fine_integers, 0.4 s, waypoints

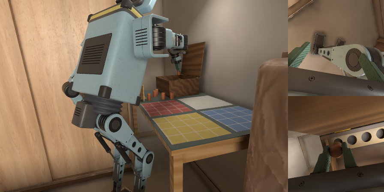R 673 -42 948, 22 -16 -96, -58 -82 0, 26. L 93 234 462, 24 -43 -87, 9 -88 46, 110. Base. Camera -558 -711 1073, 72 65 -24, 66 -75 -6
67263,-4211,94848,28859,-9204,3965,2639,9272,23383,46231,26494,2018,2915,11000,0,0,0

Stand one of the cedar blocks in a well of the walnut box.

67368,-4358,92272,28919,-9117,4059,1652,9292,23362,46255,26470,1857,2921,11000,-9,17,-1
